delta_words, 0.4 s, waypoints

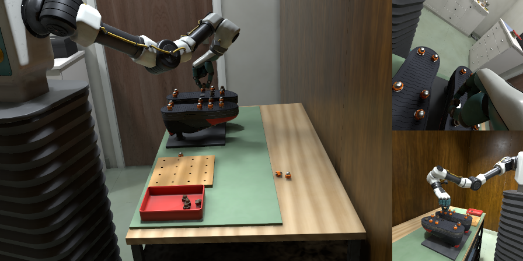R -8 433 1499, 0 100 -1, -95 0 33, 5, tips 16 33 124, 16 61 125, 6 45 63, -10 43 56, -22 42 51. Base. Camera 1439, -3 38 92, 100 9 0

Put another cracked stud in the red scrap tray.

R left 2 up 2 near 4 tipaway 0 close 5t502515495i502485495m500500500r500500500l501500500 B442524390
